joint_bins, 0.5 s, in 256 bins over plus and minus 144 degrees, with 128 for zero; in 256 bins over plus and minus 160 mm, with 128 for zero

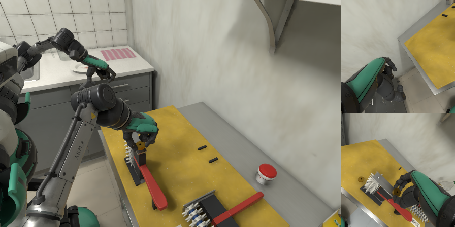R joints 149 71 -106 127 95 -79 47, 427 -198 219, -1 1 -100, 98 19 -1, 18, tips 14 30 124, 24 63 125, 6 63 125, -10 43 56, -22 41 51. L joints 127 74 -83 131 87 -90 57, 417 218 210, 0 0 -100, -100 0 0, 28, tips 16 -17 107, 16 -77 107, 6 -44 74, -10 -40 66, -22 -39 60. Torso joints 214. Base. Camera 299 -564 613, 42 69 -59, 87 -49 6

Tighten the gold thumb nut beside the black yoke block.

130 107 123 120 131 104 184 9 128 128 128 128 128 128 128 128 128 128 128 128 128 128 128 128 128 128 128 128 128 128 74 128 128 128 128 128 128 128 128 128 128 128 128 128 128 128 128 128 128 128
